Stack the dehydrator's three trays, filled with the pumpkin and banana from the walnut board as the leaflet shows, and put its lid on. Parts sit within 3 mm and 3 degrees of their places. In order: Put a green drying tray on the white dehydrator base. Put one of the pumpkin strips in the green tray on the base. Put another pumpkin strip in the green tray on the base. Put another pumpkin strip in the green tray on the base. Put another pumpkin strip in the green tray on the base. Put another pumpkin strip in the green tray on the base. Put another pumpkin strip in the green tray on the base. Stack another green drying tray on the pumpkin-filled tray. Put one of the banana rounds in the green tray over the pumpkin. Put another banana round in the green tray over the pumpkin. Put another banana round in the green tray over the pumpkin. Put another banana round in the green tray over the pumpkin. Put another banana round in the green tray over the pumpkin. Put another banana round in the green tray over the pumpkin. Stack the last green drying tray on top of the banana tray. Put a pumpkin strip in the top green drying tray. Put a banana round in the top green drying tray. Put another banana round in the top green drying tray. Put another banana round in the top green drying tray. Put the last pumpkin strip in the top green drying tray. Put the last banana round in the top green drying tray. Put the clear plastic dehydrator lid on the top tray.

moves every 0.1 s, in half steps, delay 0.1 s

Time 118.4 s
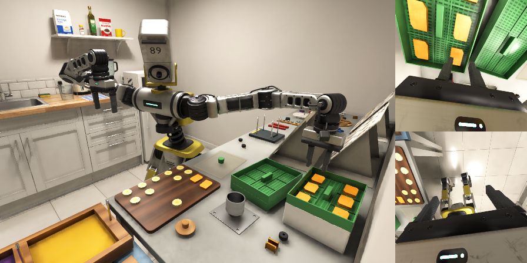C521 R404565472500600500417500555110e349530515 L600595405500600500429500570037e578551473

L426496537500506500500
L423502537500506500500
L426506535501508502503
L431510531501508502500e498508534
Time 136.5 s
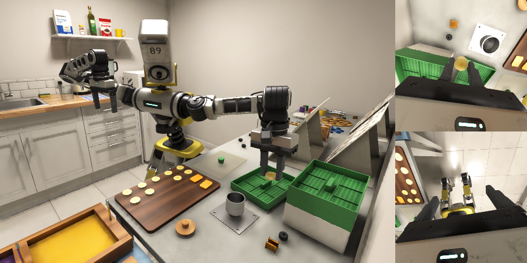C521 R404565472500600500417500555110e349530515 L560587374506600494429508570032e572551445

L588500478
L588500475498500497500
L586500472
L580500471
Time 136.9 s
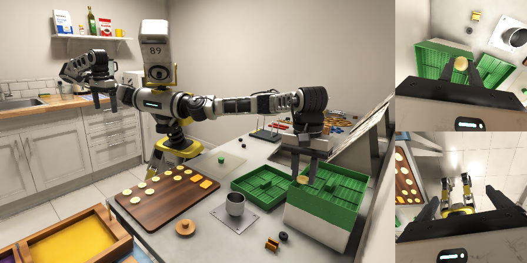C521 R404565472500600500417500555110e349530515 L579587368507600493429509570032e571552441

L570500471498500497500
L554502472
L542504476e462548438
L533512481
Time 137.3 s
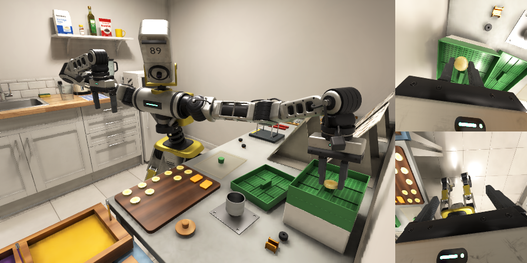C521 R404565472500600500417500555110e349530515 L593588363507599492429511569032e564560430

L524512482
L514508485502500499500
L509504488
L506502491
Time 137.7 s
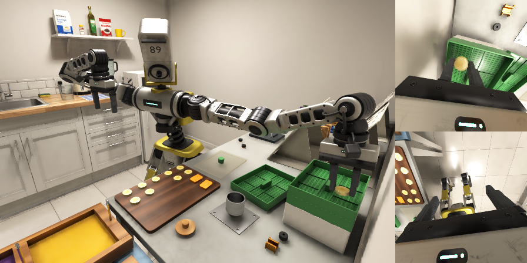C521 R404565472500600500417500555110e349529515 L597590360507600493429510570032e557561421

hold
hold
hold
L499502498
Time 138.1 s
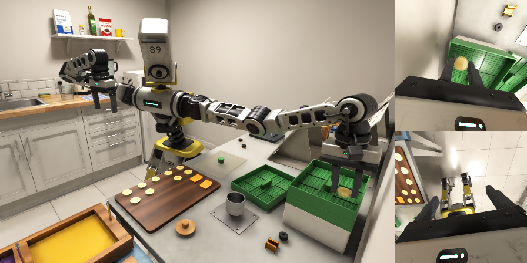C521 R404565472500600500417500555110e349529515 L597590360508599493429510570032e556561421

L499506498
Re501500502 L500510500e511502512
L500516500
L500518500
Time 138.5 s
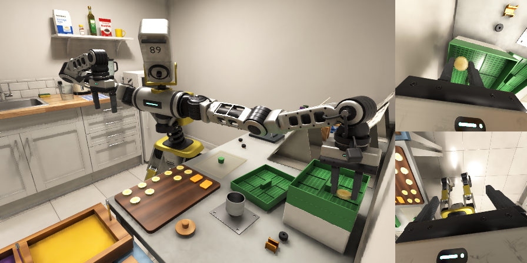C521 R404565472500600500417500555110e349529515 L597592360508599493429510570032e558561422

L500520497
L502520499
L503518500
L502514499
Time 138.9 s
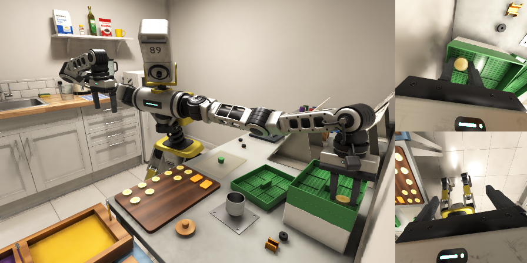C521 R404565472500600500417500555110e349529515 L597596359508599493429510570032e560563424

L500512497
L499510498
L501508502
L501504502
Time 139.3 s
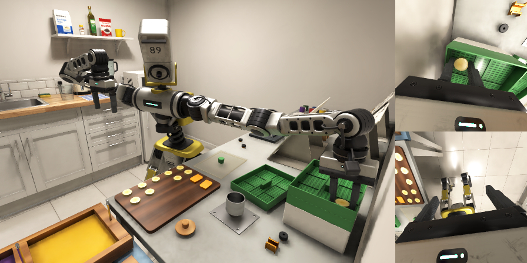C521 R404565472500600500417500555110e349529515 L597599359508599493429510570032e560563425

L500502500
hold
hold
hold
L500500500500500500514
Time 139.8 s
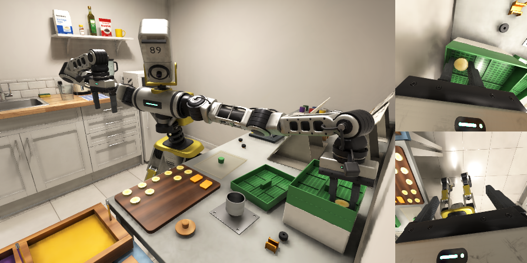C521 R404565472500600500417500555110e349529515 L597599359508599493429510570032e560563425

L500500500500500500504
L500498500
L500494500
L498486501
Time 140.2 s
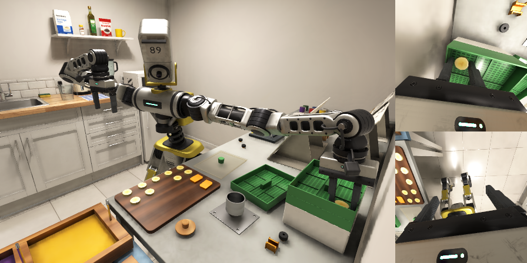C521 R404565472500600500417500555110e349529515 L597598359508599493429511569036e560563425

L500476503
L497466502
L495456504
L485458506500500500504
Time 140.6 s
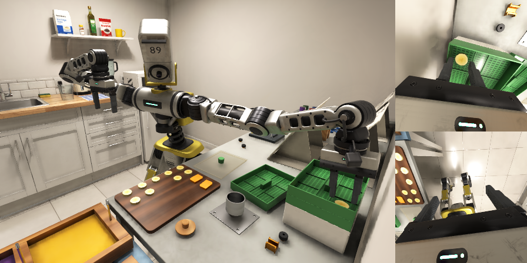C521 R404565472500600500417500555110e349529515 L597591360507599493429510570036e558561422

L467474509
L453486514
L435492520501500502500e547480560
L415496523e544470560
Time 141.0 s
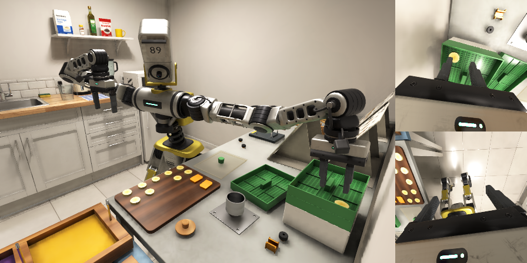C521 R404565472500600500417500555110e349530515 L587587363508599493429511569040e565560431

L401500528502500503500
L399504532502500506504
L401506531502500506500
L403504530504498505497
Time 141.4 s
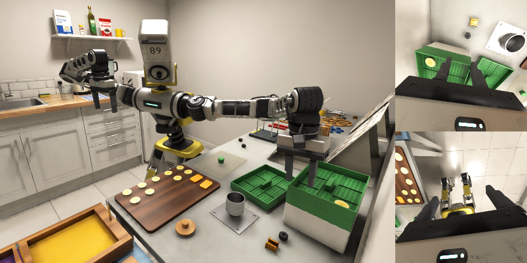C521 R404565472500600500417500555110e349530515 L563587370506600494429509570044e571554440

L401504528
L400506526502500503500
L399508525
L398508523502500503500
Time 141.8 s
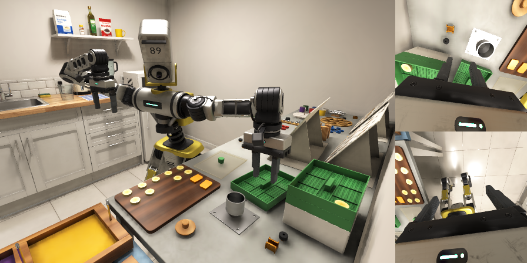C521 R404565472500600500417500555110e349530515 L544588374505600495428507569041e570555440

L398510523504500505500
L399512522
L401514521502500503500
L404516521502500503500
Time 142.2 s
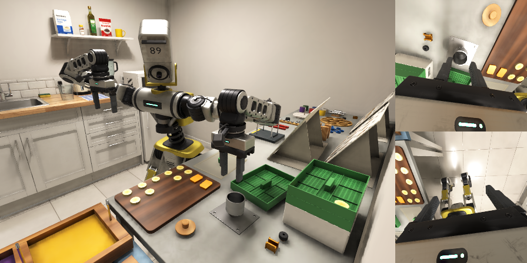C521 R404565472500600500417500555110e349530515 L522591379503600497428505569041e566560432

L404518521502500503500e467526455
L404518521502500503500
L403520520502500503500e453528450
L403522520502500503500
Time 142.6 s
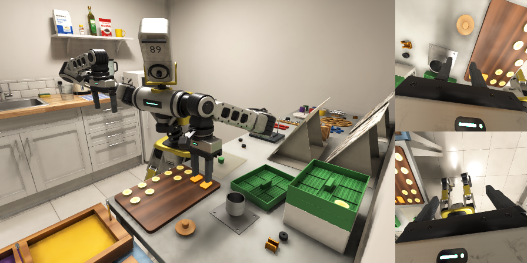C521 R404566472500600500417500555110e349529515 L501595384502600499428502569041e557566421

L405522520
L407526522501500502500e445516459
L405528520502500503500e444502462
L405528520e441498464
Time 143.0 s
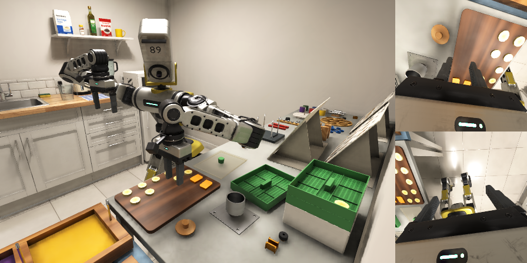C521 R404565472500600500417500555110e349529515 L478601389500600500428500569041e544570412

L405530520e435504466
L405532520e432500468
L413536520e435500473
L425536516
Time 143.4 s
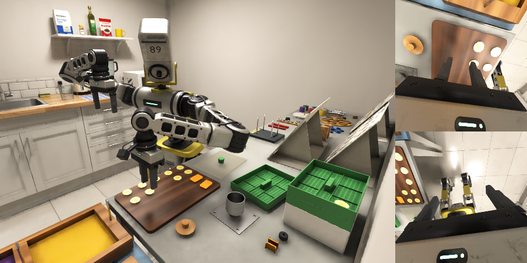C521 R403566472500600500417500555110e349529515 L460607393500600500428500569041e529570405

L442540513
L460544510
L478542507
L492538503
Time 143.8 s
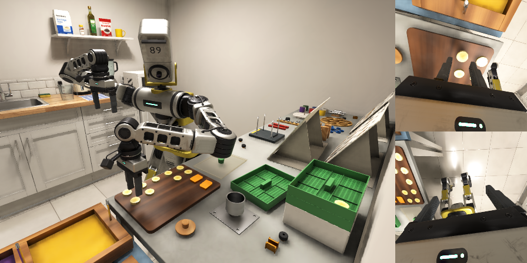C521 R404565472500600500417500555110e349529515 L451616395500600500428500569041e521574403

L500534500
L500526500
L500520500
L500516500
